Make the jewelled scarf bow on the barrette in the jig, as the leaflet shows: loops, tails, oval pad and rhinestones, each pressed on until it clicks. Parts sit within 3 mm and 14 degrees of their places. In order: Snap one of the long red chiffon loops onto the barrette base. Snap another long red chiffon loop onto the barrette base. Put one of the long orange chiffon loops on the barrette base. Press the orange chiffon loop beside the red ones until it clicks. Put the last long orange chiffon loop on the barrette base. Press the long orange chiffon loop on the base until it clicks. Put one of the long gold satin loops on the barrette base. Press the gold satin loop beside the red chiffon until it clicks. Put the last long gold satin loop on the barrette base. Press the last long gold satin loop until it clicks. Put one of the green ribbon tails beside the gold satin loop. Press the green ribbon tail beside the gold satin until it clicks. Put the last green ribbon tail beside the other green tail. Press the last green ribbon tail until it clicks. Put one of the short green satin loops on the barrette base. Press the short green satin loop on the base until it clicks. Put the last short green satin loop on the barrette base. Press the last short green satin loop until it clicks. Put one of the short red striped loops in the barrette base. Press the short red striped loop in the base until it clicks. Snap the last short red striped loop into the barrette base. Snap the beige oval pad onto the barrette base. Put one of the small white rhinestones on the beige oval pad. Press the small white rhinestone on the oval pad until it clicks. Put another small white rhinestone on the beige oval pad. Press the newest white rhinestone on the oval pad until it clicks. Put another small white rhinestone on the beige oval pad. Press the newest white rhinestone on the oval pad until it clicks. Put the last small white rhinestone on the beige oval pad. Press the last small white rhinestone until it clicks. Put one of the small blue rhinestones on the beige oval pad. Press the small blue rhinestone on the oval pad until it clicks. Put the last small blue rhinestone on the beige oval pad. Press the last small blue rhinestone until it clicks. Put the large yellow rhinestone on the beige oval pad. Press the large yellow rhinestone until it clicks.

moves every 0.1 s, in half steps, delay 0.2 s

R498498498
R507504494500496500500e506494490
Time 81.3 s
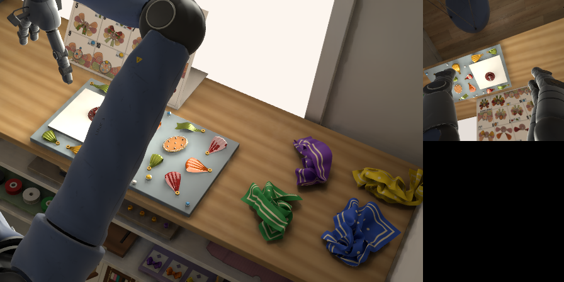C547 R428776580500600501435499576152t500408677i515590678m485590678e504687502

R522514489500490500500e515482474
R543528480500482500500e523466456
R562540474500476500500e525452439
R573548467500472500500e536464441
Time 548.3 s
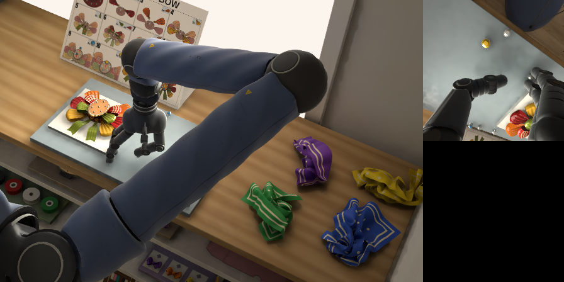C547 R489841561499600500400499500047t500515660i515588678m485581678e562708495

hold
Ri500498500
Ri500498500
Ri500497500
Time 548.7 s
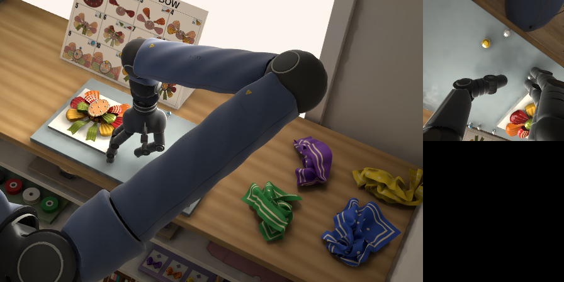C547 R489841561499600500400499500046t500515660i515586678m485581678e562708495

hold
Ri500497501
Ri500496501
Ri500498501
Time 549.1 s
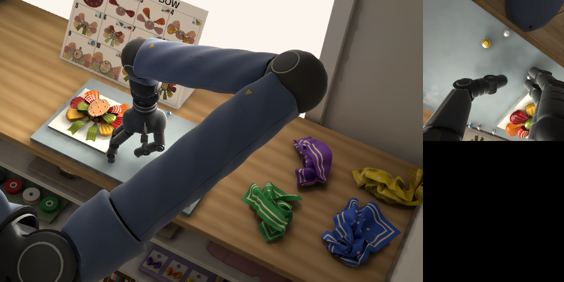C547 R489841561499600500400499500045t500515660i515583678m485581678e562708495

hold
hold
Ri500501500
hold
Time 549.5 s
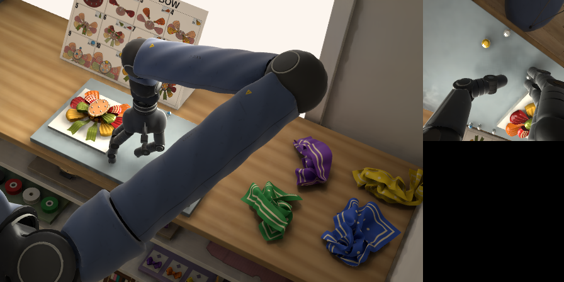C547 R489841561499600500400499500044t500515660i515582678m485581678e562708495

R498496498i500502499m500500499
R498494500
R496494501
R496494501i500499500
R498492498
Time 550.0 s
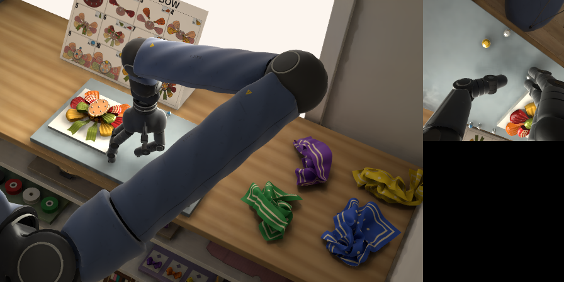C547 R489840561499600500400499500045t500515660i515584678m485580677e562708495

R498492498m500500501
R498492498
R498494500
Ri500499501
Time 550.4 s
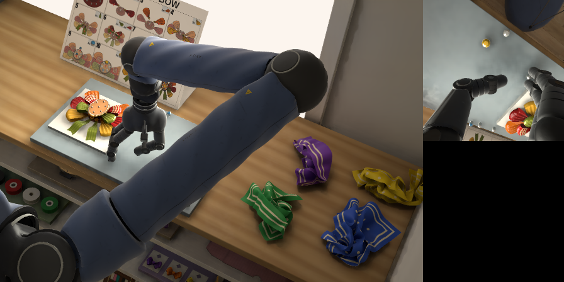C547 R489839561499600500400499500045t500515660i515583678m485581678e562707494

Ri500498501
R498496498
Ri500498501
Ri500500501
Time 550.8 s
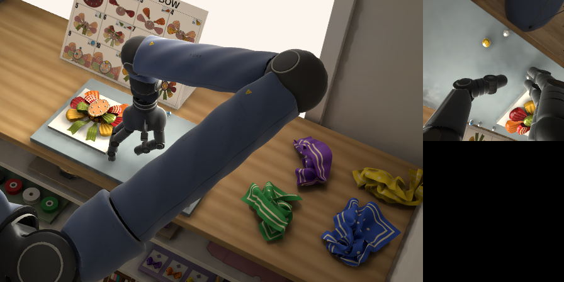C547 R489839561499600500400499500044t500515660i515582678m485581678e562707494

Ri500501500
Ri500502499
Ri500502498m500500499
Ri500502498m500501499
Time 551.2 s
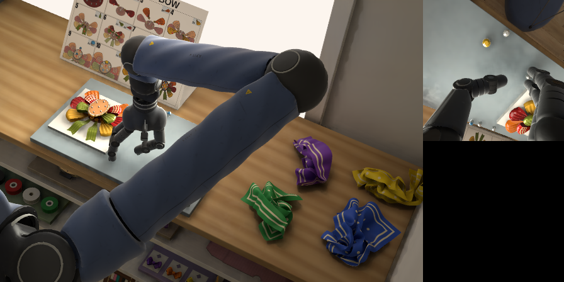C547 R489839561499600500400499500044t500515660i515582679m485581678e562707494

R498494498
R496486501i500501500m500501500
R497474503i500499501
R495462505m500499500e492478490
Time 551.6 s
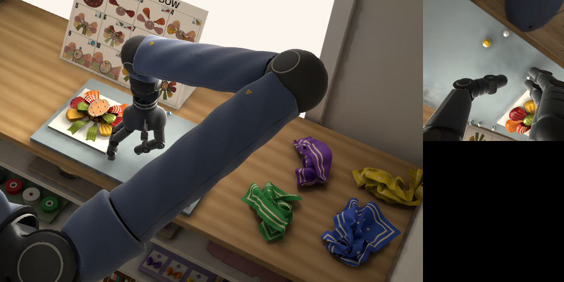C547 R489838561499600500400499500045t500515660i515584677m485581677e562707494

R492454508
R489450513500502498500i500498501
R486458520500504500500i500499500
R478474531500504500500
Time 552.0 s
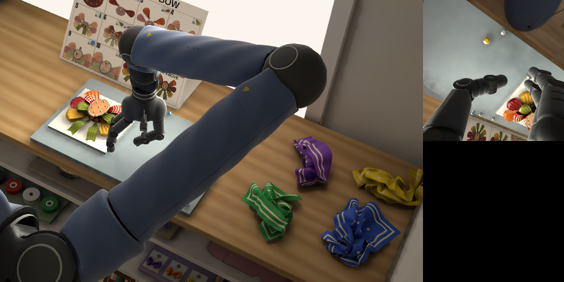C547 R488829563500600500400500500044t500515660i515583678m485580678e559701492

R476490540500506500500
R473496543500506498500i500501500m500500501e471500537
R473496543500506498500m500499501
R472494541500506500500m500498501
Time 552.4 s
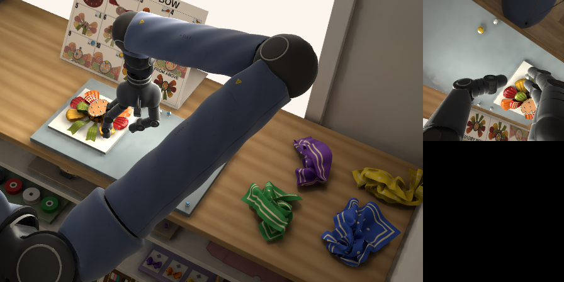C547 R484826571500600500400500504044t500515660i515582678m485580678e554700498

R472496541500506500500m500499500
R471496543502506500500m500501500e473502537
R471496543502506500500
R470494541502506500500
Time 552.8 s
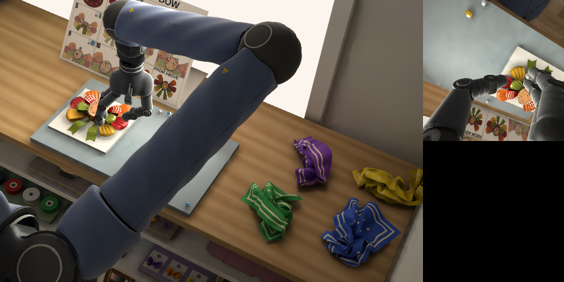C547 R478825581500600500400500509044t500515660i515583678m485579678e547700506

R472496541500506500500
R474496541500506500500
R476500538502506500500
R480504529502504500500e479506523
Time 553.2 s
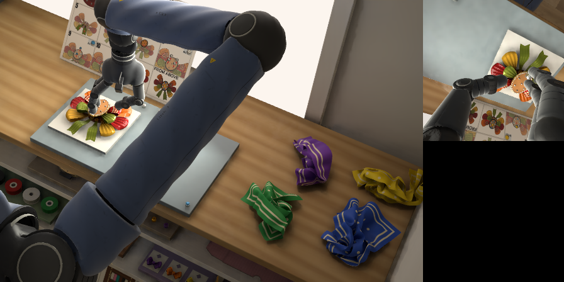C547 R473825590500600499401500514044t500515660i515583678m485580678e541701514

R485508518
R491508506502502500500
R496508501
R500502500500500500500
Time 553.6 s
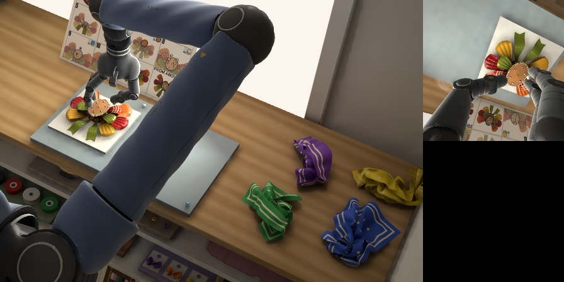C547 R470827594500600500401500516044t500515660i515583678m485580678e537702518

hold
hold
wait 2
R498498498
hold
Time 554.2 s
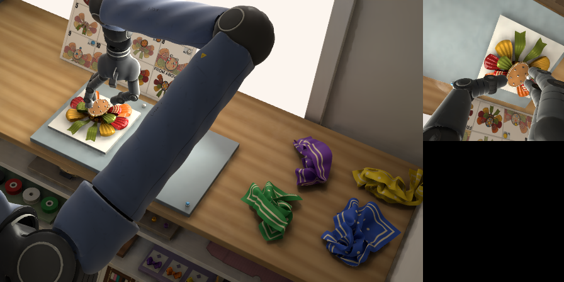C547 R470827595500600500401500516044t500515660i515583678m485580678e538702518

hold
R498502498
R498504500
R498506500
R496506501
hold
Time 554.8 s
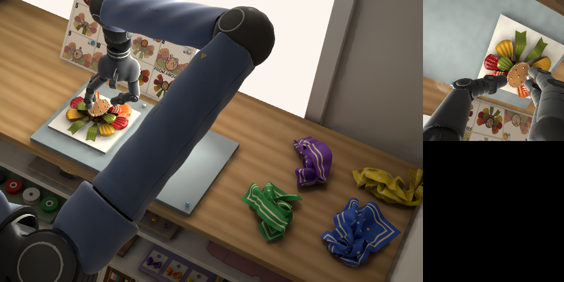C547 R470828595500600500401500516044t500515660i515583678m485580678e538703518

hold
hold
hold
R498498498
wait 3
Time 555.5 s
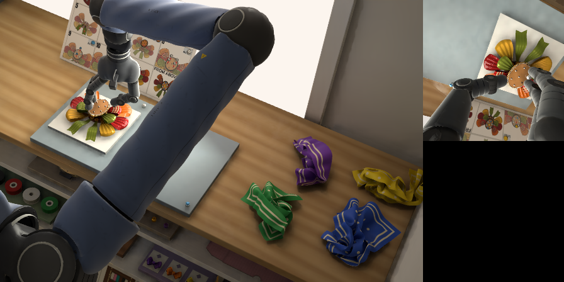C547 R470829595500600500401500516044t500515660i515583678m485580678e538703519

hold
R498500498
hold
R498502498
R496502499
R496502499
R498502498
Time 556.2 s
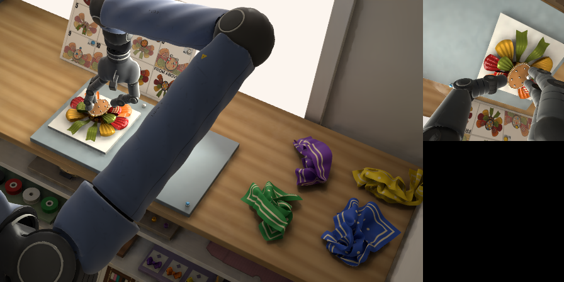C547 R470830595500600500401500516044t500515660i515583678m485580678e538704519

hold
hold
Ri500499500m500500499
Rm500501499
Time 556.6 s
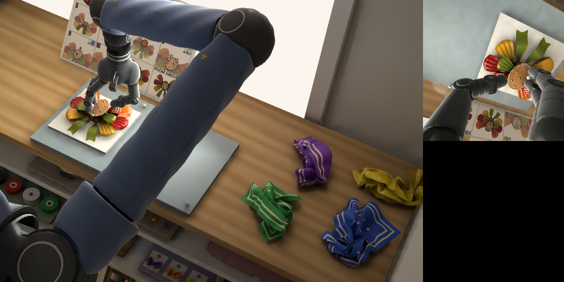C547 R470830595500600500401500516044t500515660i515583678m485580678e538704519

Ri500498500
Rm500502499
Ri500499501m500501500
hold
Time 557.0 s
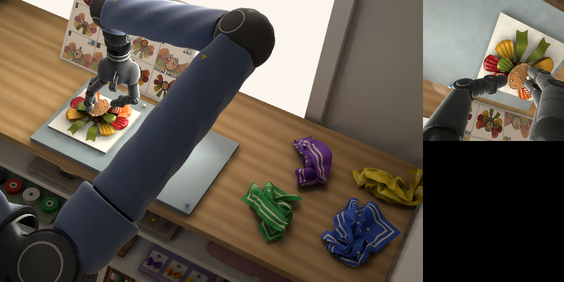C547 R470830595500600500401500516044t500515660i515581678m485581677e538704519

Rm500498502
Ri500501500
Ri500498501m500494501
Rm500497500
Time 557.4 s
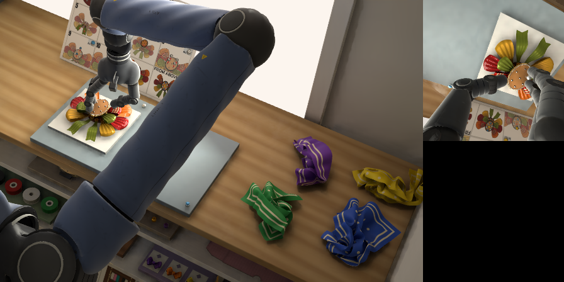C547 R470830595500600500401500516044t500515660i515582679m485581678e538704519

Rm500499500
Ri500498501m500500499
Rm500500499
Ri500498502m500501499
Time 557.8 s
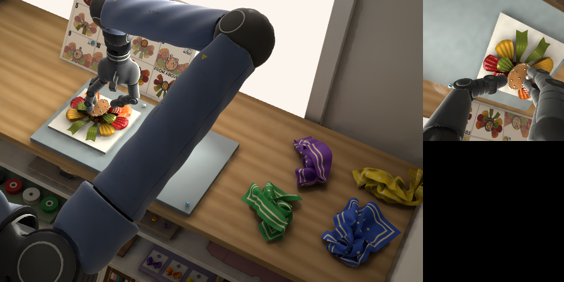C547 R470830595500600500401500516043t500515660i515581679m485579678e538704519

hold
hold
hold
hold
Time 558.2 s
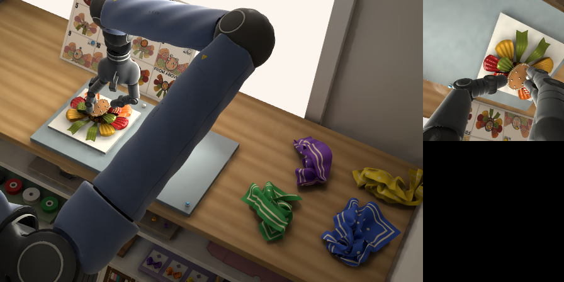C547 R470830595500600500401500516043t500515660i515581681m485580677e538704519

hold
hold
hold
hold
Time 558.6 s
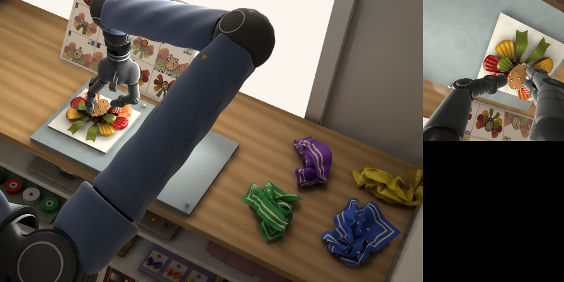C547 R470830595500600500401500516043t500515660i515581681m485580677e538704519

hold
Ri500502498m500499501
Rm500498501
hold
Ri500502498m500498501
Ri500502498
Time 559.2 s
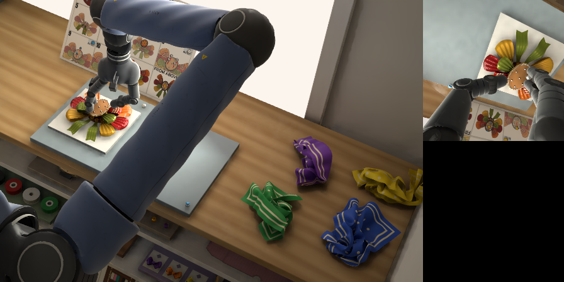C547 R470830595500600500401500516043t500515660i515582679m485579678e538704519

Ri500502498m500499501
hold
Ri500497501m500503499
Rm500506498
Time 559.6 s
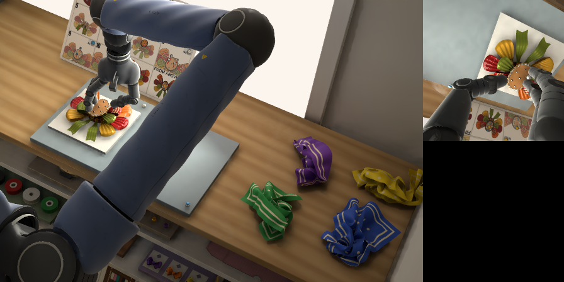C547 R470830595500600500401500516044t500515660i515584677m485578679e538704519

hold
Ri500496501m500505498
Ri500496501m500502499
Rm500499500
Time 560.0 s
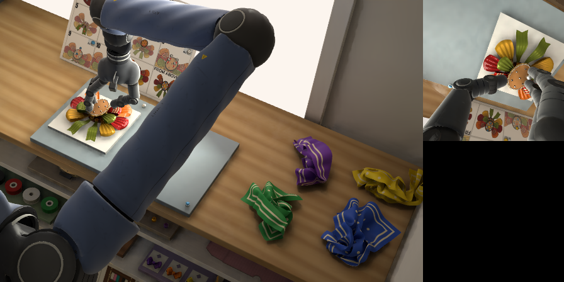C547 R470830595500600500401500516045t500515660i515581678m485583677e538704519

Rm500497501
R498500500i500501499
Rm500497501
R498500500i500503499m500496502
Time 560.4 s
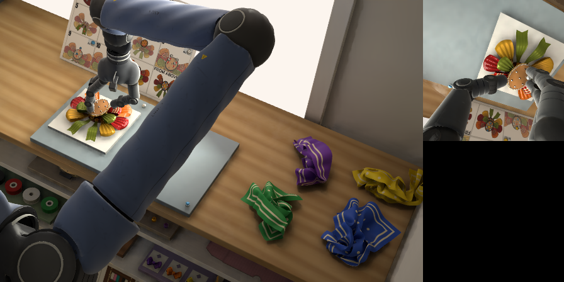C547 R470830595500600500401500516043t500515660i515578679m485583677e538704519

R498500500i500504499
R498500498i500502500m500496502
R498500498
R498502498i500498501m500497500
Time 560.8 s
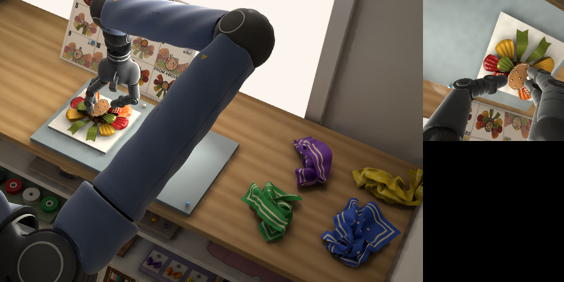C547 R470831595500600500401500516044t500515660i515582677m485581678e538705519

Ri500497501m500499499
Ri500496501m500500499
Ri500496501
hold
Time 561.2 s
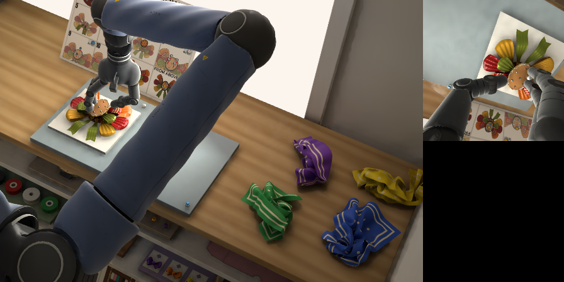C547 R470831595499600500401499516044t500515660i515581678m485581678e539705519

hold
Ri500495501
hold
hold
Rm500500499
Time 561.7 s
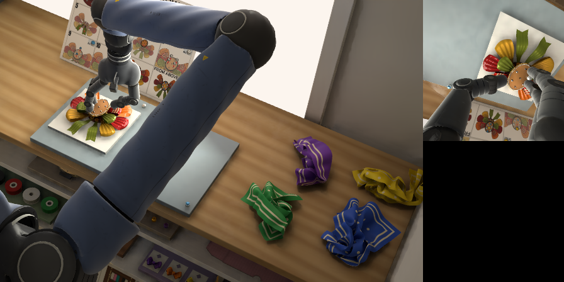C547 R470831595499600500401499516043t500515660i515581678m485580678e539705519

Rt500501498
R498500502500496498500
R499498504500492498500i500497502
R499498506502490498500
